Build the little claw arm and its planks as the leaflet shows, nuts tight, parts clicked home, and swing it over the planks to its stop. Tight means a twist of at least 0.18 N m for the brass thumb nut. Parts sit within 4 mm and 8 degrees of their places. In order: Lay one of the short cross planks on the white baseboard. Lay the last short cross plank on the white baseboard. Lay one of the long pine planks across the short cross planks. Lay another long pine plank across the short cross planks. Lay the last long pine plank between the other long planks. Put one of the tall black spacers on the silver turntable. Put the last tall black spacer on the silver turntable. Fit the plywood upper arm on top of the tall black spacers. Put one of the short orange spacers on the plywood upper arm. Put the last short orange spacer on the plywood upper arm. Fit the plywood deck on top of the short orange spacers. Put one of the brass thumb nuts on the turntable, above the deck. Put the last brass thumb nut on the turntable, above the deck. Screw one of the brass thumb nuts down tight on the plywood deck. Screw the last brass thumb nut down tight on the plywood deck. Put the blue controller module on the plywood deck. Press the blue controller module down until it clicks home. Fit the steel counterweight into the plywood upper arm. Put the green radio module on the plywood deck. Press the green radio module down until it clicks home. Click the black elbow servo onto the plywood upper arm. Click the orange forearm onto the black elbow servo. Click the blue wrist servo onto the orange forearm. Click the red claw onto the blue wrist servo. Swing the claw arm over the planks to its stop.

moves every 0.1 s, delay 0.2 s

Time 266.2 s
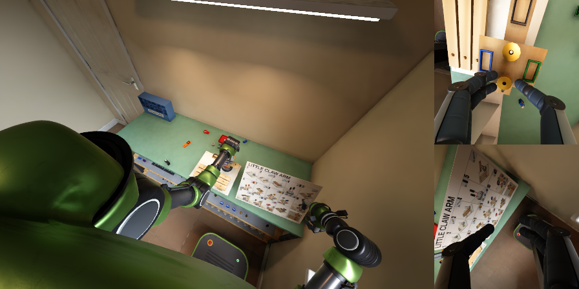C553 R596668283513597522521519404041t500470645i512528647m488529647e539655198 L525719385496600491535510593029t500523646i512477647m488477647e477649300

L498495499499456500500
L498497499500445500500
L497498499500437500500
L498498500500435500500
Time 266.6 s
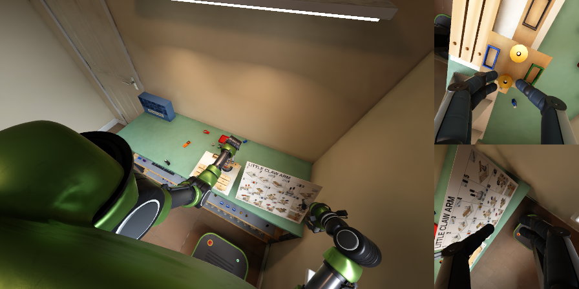C553 R596668283513597522521519404041t500470645i512528647m488529647e539655198 L525718385500599489502511599030t500524645i512477647m488477647e479648301

L498498500499434500500
L498499499499434500500
L498499498499434499500
L498499497499434499500
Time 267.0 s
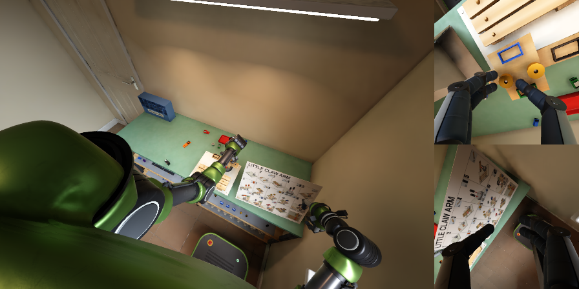C553 R596668283513597522521519404041t500470645i512528647m488529647e539655198 L524718385509599491432512572030t500524645i512477647m488477647e484643307

L498499497499434499500
L498499497499434499500
L499499497500434499500
L500499497500434499500
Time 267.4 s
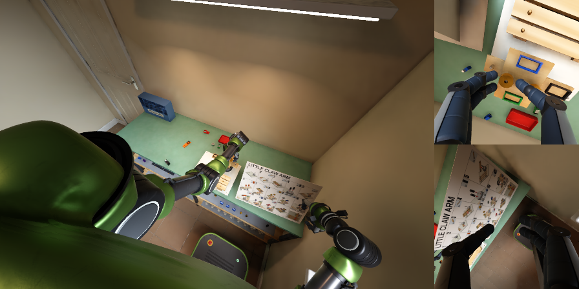C553 R596668283513597522521519404041t500470645i512528647m488529647e538655198 L524718384514599500401514503030t500524645i512477647m488477647e488638314

L500499497500434499500
L500498498500434499500
L500499498499434500500
L501499498499435500500
